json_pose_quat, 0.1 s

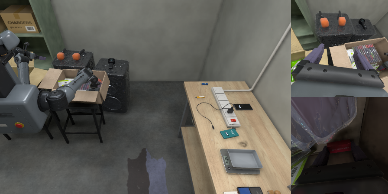R 522 -305 752, -35 3 -93, -9 -100 0, 68. L 722 164 1099, 69 -32 -64, -42 -91 0, 94. Base. Camera -716 -718 2021, 71 -4 -71, -4 -100 3
{"right": {"position": [0.522, -0.305, 0.752], "rotation": [0.008, -0.983, 0.042, 0.181], "gripper": 0.068}, "left": {"position": [0.722, 0.164, 1.099], "rotation": [0.092, 0.885, -0.197, 0.412], "gripper": 0.094}, "base": [0.000, 0.000, 0.000]}

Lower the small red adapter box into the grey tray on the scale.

{"right": {"position": [0.523, -0.304, 0.758], "gripper": 0.062}}
